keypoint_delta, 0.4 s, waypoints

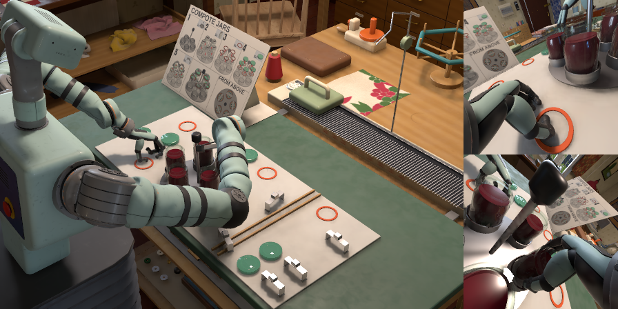R -35 1119 1463, 0 100 0, -3 0 100, 50, tips 13 7 105, 18 70 105, 3 70 105. L -255 1187 1567, 20 91 -37, -87 0 -49, 14, tips 14 -19 90, 14 -55 92, 5 -36 62. Base. Camera 1195, -1 60 80, 100 1 0

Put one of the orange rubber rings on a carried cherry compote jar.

R500500500500499515501499485t502531494i499481497m501490498 L499503500506501503495501497t501495499i501505498m500500499 B500500500
